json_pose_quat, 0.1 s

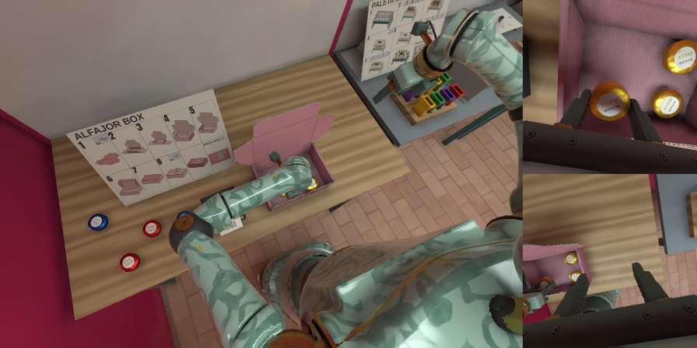R 462 -258 1141, 21 0 -98, 0 -100 0, 66. L 398 53 871, 13 -1 -99, -6 -100 0, 55. Base. Camera 212 239 1636, 32 -17 -93, -39 -92 3
{"right": {"position": [0.462, -0.258, 1.141], "rotation": [0.000, -0.994, -0.002, -0.105], "gripper": 0.066}, "left": {"position": [0.398, 0.053, 0.871], "rotation": [0.004, 0.997, -0.032, 0.067], "gripper": 0.055}, "base": [0.000, 0.000, 0.000]}

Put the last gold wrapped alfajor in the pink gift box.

{"left": {"position": [0.395, 0.056, 0.843], "rotation": [0.005, 0.997, -0.032, 0.068], "gripper": 0.052}}
